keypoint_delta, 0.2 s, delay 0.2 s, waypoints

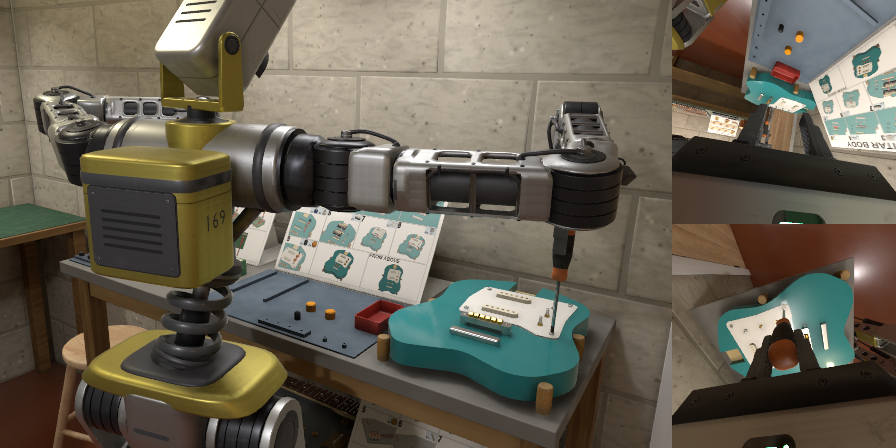R 392 281 938, 0 100 1, -61 1 -79, 29. L -137 238 1172, 67 70 -25, 35 0 94, 46. Base. Camera 503, 0 26 97, 100 -1 0

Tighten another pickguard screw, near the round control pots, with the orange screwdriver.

R499501501489500463509500533 L501500499499502502500502501 B500500500
